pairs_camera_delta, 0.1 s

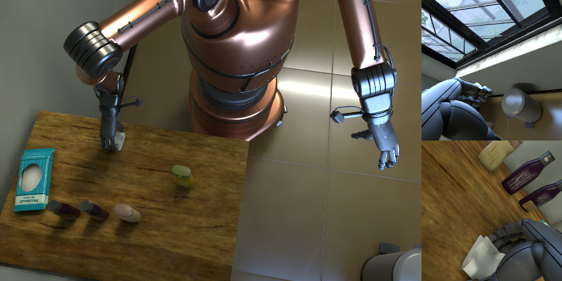R -316 -6 1205, 2 38 92, -27 89 -36, 61, tips 13 3 104, 18 76 105, 3 76 105, -11 77 102. L 391 25 880, 2 36 93, -58 -76 30, 81, tips 13 10 103, 18 -89 104, 3 -89 105, -11 -90 102. Camera 1131, -2 -36 -93

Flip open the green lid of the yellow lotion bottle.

R: position x=-1 y=-1 z=-3 grip=+5 thumb thumb_x=+0 thumb_y=-3 thumb_z=+0 index index_x=+0 index_y=+2 index_z=+0 middle middle_x=+0 middle_y=+3 middle_z=+0 ring ring_x=+0 ring_y=+3 ring_z=+0
